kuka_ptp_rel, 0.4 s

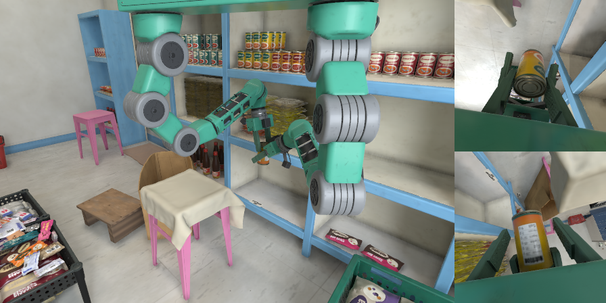R joints -19 -42 22 118 56 -72 -29, 324 7 567, 37 67 -64, -87 49 0, 84. L joints -27 -26 53 86 79 -150 -23, 320 -1 607, -13 -23 -97, 87 -49 0, 52. Torso joints 12. Base. Camera -695 -248 1028, 85 35 -38, 37 -93 -1

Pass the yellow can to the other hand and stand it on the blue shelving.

R: PTP_REL {A1 -0.49, A2 0.51, A3 -0.09, A4 -0.68, A5 -0.41, A6 0.62, A7 0.08}
L: GRIP(40.2)
